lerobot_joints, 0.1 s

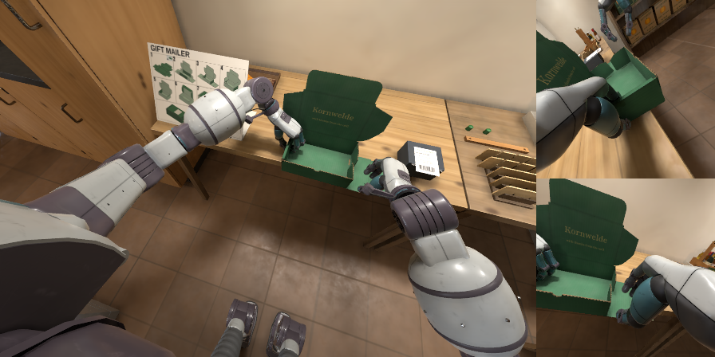R joints 21 37 -20 137 6 -75 60, 570 -180 892, 27 23 -93, 94 -25 22, 40, tips 21 28 153, 30 88 154, 6 88 154. L joints 61 33 -44 86 82 -76 -61, 696 108 801, 0 -5 -100, 3 100 -5, 4, tips 22 -55 151, 30 -79 154, 7 -79 153. Torso joints 488. Base. Head 18 59. Camera 173 20 1436, 49 16 -86, 31 -95 0
{"right_j1.pos": 21.4, "right_j2.pos": 37.5, "right_j3.pos": -20.5, "right_j4.pos": 136.6, "right_j5.pos": 5.5, "right_j6.pos": -74.6, "right_j7.pos": 60.3, "right_grip.pos": 33, "right_thumb_x.pos": 21.1, "right_thumb_y.pos": 28.2, "right_thumb_z.pos": 153.0, "right_index_x.pos": 29.7, "right_index_y.pos": 88.4, "right_index_z.pos": 154.5, "right_middle_x.pos": 5.9, "right_middle_y.pos": 88.0, "right_middle_z.pos": 154.4, "left_j1.pos": 61.0, "left_j2.pos": 33.1, "left_j3.pos": -43.7, "left_j4.pos": 86.2, "left_j5.pos": 82.5, "left_j6.pos": -76.1, "left_j7.pos": -60.7, "left_grip.pos": 3, "left_thumb_x.pos": 21.6, "left_thumb_y.pos": -55.1, "left_thumb_z.pos": 151.1, "left_index_x.pos": 29.7, "left_index_y.pos": -79.0, "left_index_z.pos": 153.7, "left_middle_x.pos": 6.8, "left_middle_y.pos": -79.2, "left_middle_z.pos": 152.7, "t1.pos": 487.6, "forward.pos": 0.0, "left.pos": 0.0, "turn_left.pos": 0.0, "pan.pos": 17.9, "tilt.pos": 59.4}

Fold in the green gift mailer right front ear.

{"right_j1.pos": 9.7, "right_j2.pos": 39.8, "right_j3.pos": -15.5, "right_j4.pos": 135.4, "right_j5.pos": -3.4, "right_j6.pos": -59.1, "right_j7.pos": 75.4, "right_grip.pos": 33, "right_thumb_x.pos": 21.2, "right_thumb_y.pos": 28.1, "right_thumb_z.pos": 153.0, "right_index_x.pos": 29.7, "right_index_y.pos": 88.6, "right_index_z.pos": 154.5, "right_middle_x.pos": 5.9, "right_middle_y.pos": 88.7, "right_middle_z.pos": 154.4, "left_j1.pos": 60.9, "left_j2.pos": 33.1, "left_j3.pos": -44.1, "left_j4.pos": 86.0, "left_j5.pos": 81.8, "left_j6.pos": -75.8, "left_j7.pos": -60.9, "left_grip.pos": 0, "left_thumb_x.pos": 24.2, "left_thumb_y.pos": -76.1, "left_thumb_z.pos": 141.2, "left_index_x.pos": 29.5, "left_index_y.pos": -67.3, "left_index_z.pos": 150.1, "left_middle_x.pos": 6.1, "left_middle_y.pos": -72.4, "left_middle_z.pos": 149.6, "t1.pos": 486.9, "forward.pos": 0.0, "left.pos": 0.1, "turn_left.pos": 0.0, "pan.pos": 17.9, "tilt.pos": 59.4}
